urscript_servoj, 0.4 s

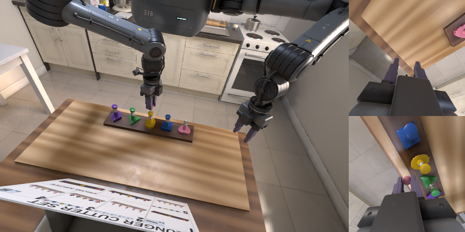R joints 87 5 -115 121 -70 -16 131, 256 -12 102, 0 0 -100, 96 -30 0, 22. L joints 108 68 -127 118 -69 -4 88, 380 370 158, 0 0 -100, -76 -65 0, 42. Torso joints 618. Base. Camera 828 133 604, -73 -4 -69, -16 98 11
servoj([1.5185, 0.0852, -2.0066, 2.1151, -1.2151, -0.2721, 2.2939]) # right
rq_move(195) # right
servoj([1.8768, 1.1895, -2.2112, 2.0676, -1.2061, -0.0662, 1.5307]) # left
rq_move(140) # left
set_torso([0.618])
set_base([0.000, 0.000, 0.0000])

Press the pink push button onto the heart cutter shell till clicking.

servoj([1.5684, -0.1093, -1.9081, 1.8812, -1.2482, -0.1072, 2.2749]) # right
rq_move(220) # right
servoj([1.8740, 1.1897, -2.2125, 2.0660, -1.2021, -0.0678, 1.5287]) # left
set_torso([0.620])
set_base([0.000, 0.000, -0.0001])
